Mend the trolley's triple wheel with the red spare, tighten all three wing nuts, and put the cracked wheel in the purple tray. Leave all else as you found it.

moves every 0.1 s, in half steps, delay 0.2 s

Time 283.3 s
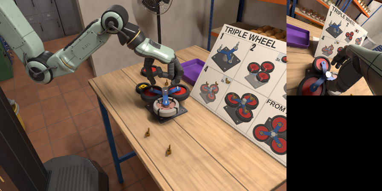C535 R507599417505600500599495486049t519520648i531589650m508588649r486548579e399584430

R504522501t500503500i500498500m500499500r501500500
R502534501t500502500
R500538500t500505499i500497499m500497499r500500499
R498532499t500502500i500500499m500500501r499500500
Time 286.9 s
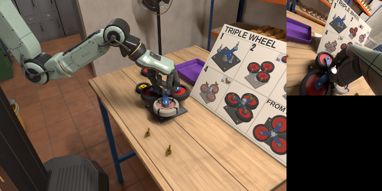C535 R507608417505600500599495486013t518541648i531576650m508571650r486550569e396585431

R506472488500498500500t503514496r500501499
R517474469500494500500t502516495i499491498m500494497
R529482448500492502500t502518494i498490497m500493497
R539490427500492502500t502519494m500492497
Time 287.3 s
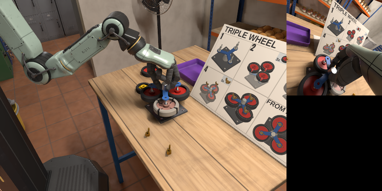C535 R508602415505600500599495487014t519541649i531576650m508571650r486552567e400584429

R548496415500490500500
R554498407500490498500
R554500405500490498500
R550504404500490498500
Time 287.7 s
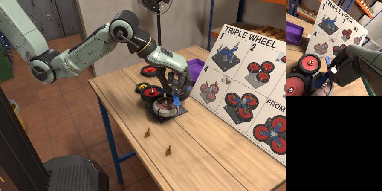C535 R517601398504600500600496494013t519541649i531576650m508571650r486552567e412578419

R540528423500490498500
R524564455
R512584483498498499500
R505580497
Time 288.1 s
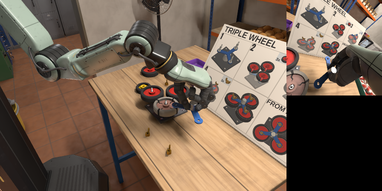C535 R527605380504600501600496502013t519541648i531576650m508571650r486552567e420571410

R500566502
R499550502500500498500
R499536502
R499526502
